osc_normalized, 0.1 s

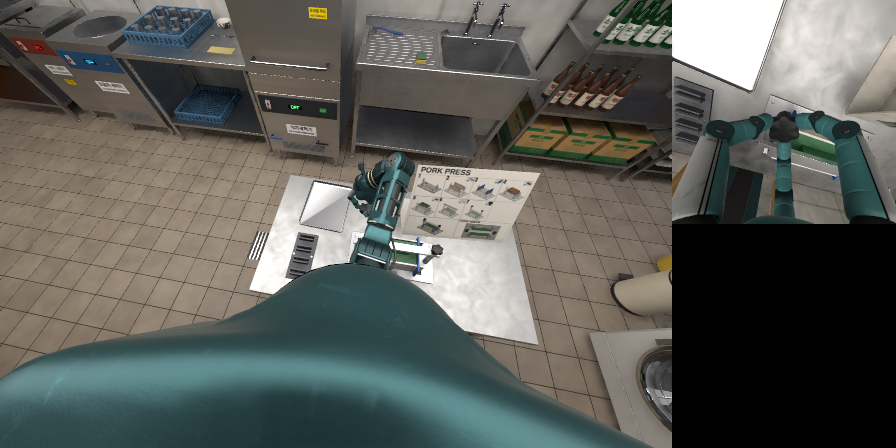R 553 -14 175, 0 0 -100, -14 -99 0, 30, tips 0 -23 152, 21 12 152, -19 11 152. Base. Camera 92 11 865, 48 8 -88, 17 -99 0

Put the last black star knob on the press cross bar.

[0.000, 0.000, 0.000, 0.000, 0.000, 0.000, 0.80, 0.000, 0.000, 0.000, 0.000, 0.000, 0.000, 0.000, 0.000, 0.000, -0.157, 0.000, 0.001]
